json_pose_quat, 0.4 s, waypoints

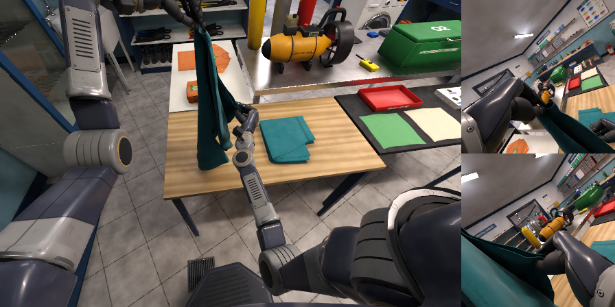R 646 -174 1136, 94 33 -5, 33 -91 26, 0, tips 14 40 125, 21 51 126, 4 51 126, -13 47 122, -27 49 109. L 639 -68 1420, 21 -55 -81, -29 75 -59, 0, tips 14 -40 125, 22 -52 126, 3 -50 126, -12 -47 122, -28 -49 109. Base. Camera 92 -31 1603, 59 -12 -80, -22 -98 -1
{"right": {"position": [0.646, -0.174, 1.136], "rotation": [0.023, -0.691, -0.215, -0.690], "gripper": 0.000, "thumb": [0.014, 0.040, 0.125], "index": [0.021, 0.051, 0.126], "middle": [0.004, 0.051, 0.126], "ring": [-0.013, 0.047, 0.122], "little": [-0.027, 0.049, 0.109]}, "left": {"position": [0.639, -0.068, 1.420], "rotation": [0.057, -0.173, 0.935, -0.305], "gripper": 0.000, "thumb": [0.014, -0.040, 0.125], "index": [0.022, -0.052, 0.126], "middle": [0.003, -0.050, 0.126], "ring": [-0.012, -0.047, 0.122], "little": [-0.028, -0.049, 0.109]}, "base": [0.000, 0.000, 0.000]}

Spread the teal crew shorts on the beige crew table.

{"right": {"position": [0.652, -0.197, 1.148], "rotation": [0.003, -0.675, -0.307, -0.671], "thumb": [0.019, 0.075, 0.108], "index": [0.019, 0.030, 0.116], "middle": [0.005, 0.041, 0.121]}, "left": {"position": [0.637, -0.061, 1.417], "rotation": [0.051, -0.158, 0.936, -0.310], "thumb": [0.019, -0.075, 0.108], "index": [0.019, -0.032, 0.117], "middle": [0.005, -0.041, 0.121], "little": [-0.027, -0.049, 0.109]}}
